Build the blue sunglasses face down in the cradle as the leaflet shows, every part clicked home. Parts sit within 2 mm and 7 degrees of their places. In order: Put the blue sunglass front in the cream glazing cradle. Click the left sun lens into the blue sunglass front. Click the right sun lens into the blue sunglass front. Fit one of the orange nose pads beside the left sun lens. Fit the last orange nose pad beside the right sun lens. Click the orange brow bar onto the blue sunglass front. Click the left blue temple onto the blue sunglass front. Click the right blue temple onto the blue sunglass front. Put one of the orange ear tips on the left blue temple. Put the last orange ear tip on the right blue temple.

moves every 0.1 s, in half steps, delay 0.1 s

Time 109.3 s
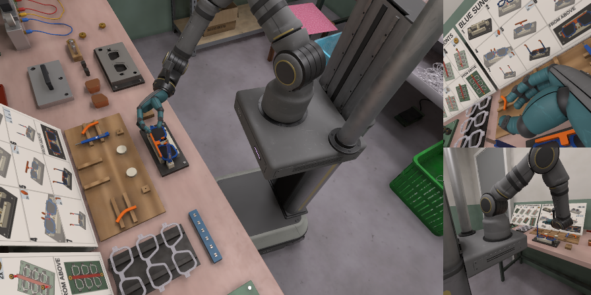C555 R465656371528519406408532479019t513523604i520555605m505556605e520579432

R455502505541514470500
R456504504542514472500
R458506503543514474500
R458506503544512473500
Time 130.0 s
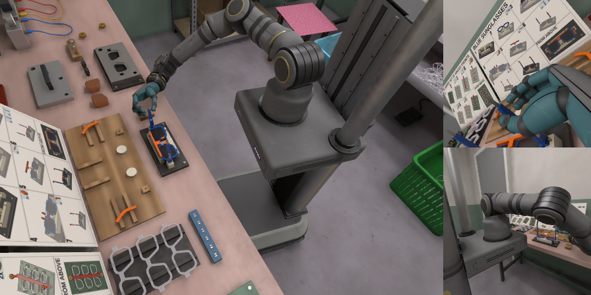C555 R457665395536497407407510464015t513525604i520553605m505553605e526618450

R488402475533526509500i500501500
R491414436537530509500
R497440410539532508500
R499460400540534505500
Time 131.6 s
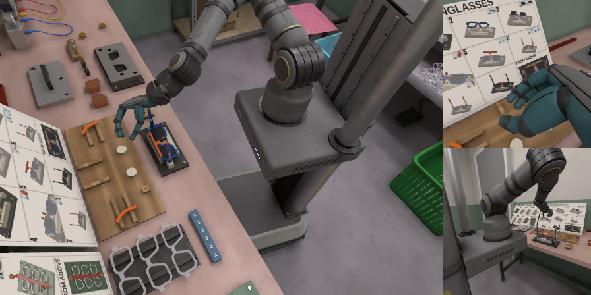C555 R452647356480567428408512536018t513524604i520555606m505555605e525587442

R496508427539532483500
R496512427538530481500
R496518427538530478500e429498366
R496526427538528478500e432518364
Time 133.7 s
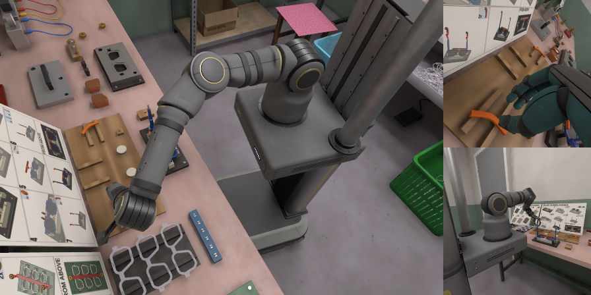C555 R450676321497600505443494582018t513524604i520555606m505555605e499606367

R497546504
R497542504
R498534505
R499524503
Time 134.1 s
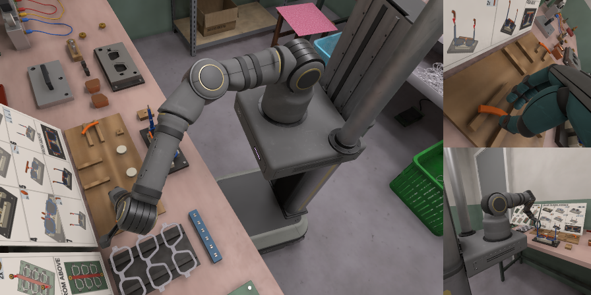C555 R449683322497600505443494582018t513524604i520555606m505555605e499610366

R499516503
hold
hold
hold
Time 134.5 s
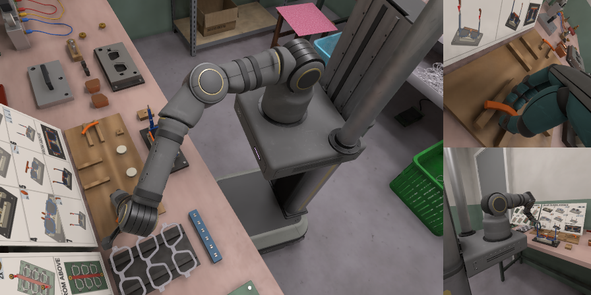C555 R449687322497600505443494582018t513524604i520555605m505555605e499612366

hold
hold
R499500503
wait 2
Rt500503500i500497500m500497500
Rt500505500i500495500m500495500
Ri500495500m500495500
Rt500504500i500494500m500495500
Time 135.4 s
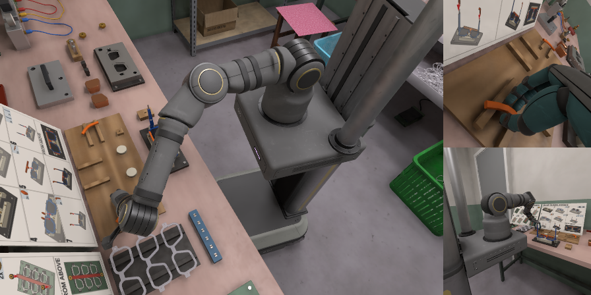C555 R449687322497600505443494582013t513526604i520552606m505552605e499612366

Rt500504500i500494500m500495500
Rt500504500i500494500m500495500
Rt500501500i500497500m500499500
Rt500505498i499497498m500498498
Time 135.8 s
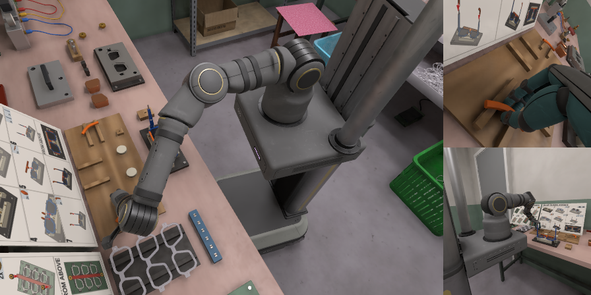C555 R449687322497600505443494582005t513529605i520546606m505548606e499612366

Rt501509496i499496497m500496497
R501500502t501512496i499495498m500495497
hold
Ri499495498m499495498
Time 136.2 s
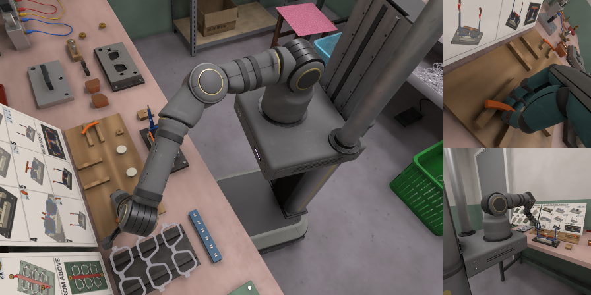C555 R449687322497600505443494582004t513530604i520546605m506547605e499612366

hold
hold
R499482503497500499500
R502462503496498500500t501508497m500496498
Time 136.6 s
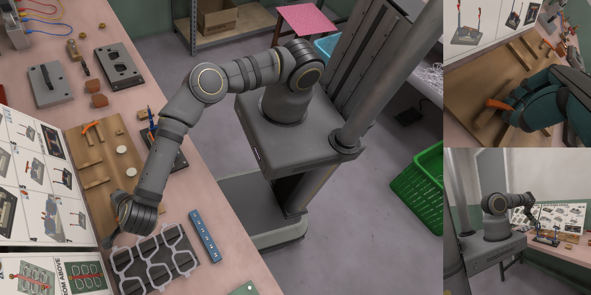C555 R449687322497600505443494582003t513531604i520546605m505547605e499611366

R502438508486490503500t501506498i499496499m500497499e485450554
R507422512475482509500
R508414518466476512500t501507498
R510412522462472514500t501509497i499495498m500496498
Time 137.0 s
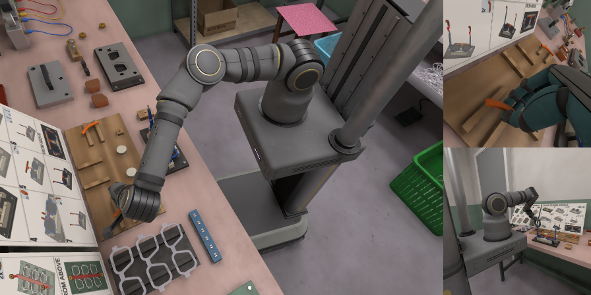C555 R450678323494600496439499579003t513531604i520546605m505547605e497605372

R513418523462472514500t501510497
R513424523462470514500
R512432521461470513500
R509438520461470513500e527454609
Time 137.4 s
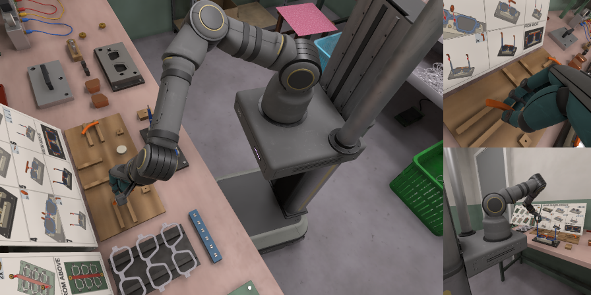C555 R451665325488596474427509568003t513531604i520546605m506547605e497591390

R509444520461472513500e530466607
R509446520461472513500
R510450522459472514500
R511452524460470515500
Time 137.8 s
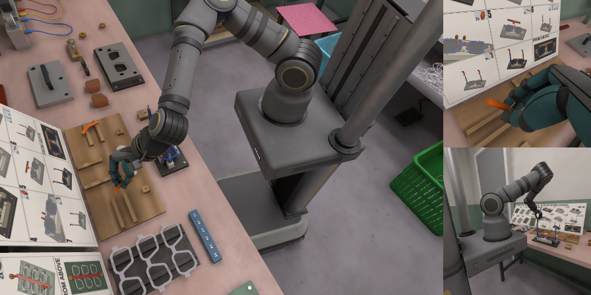C555 R452656328487587453416516553002t513531604i520546605m506547605e502585407

R512456525460470515500
R513458527460470515500
R516462528459470514500
R517464530459470514500e549538594
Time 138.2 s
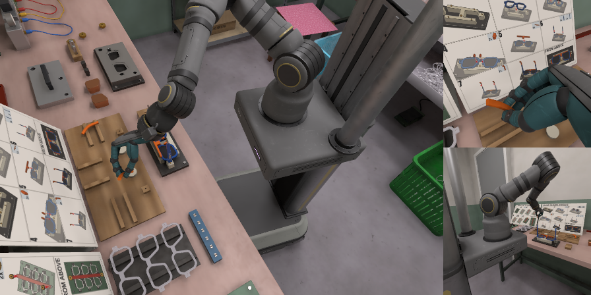C555 R454648331489574433408518535002t513531604i520546605m506547605e509584422

R519468533459470514500e551552595
R518472536459472514500
R520476539460472515500
R524482542460472515500
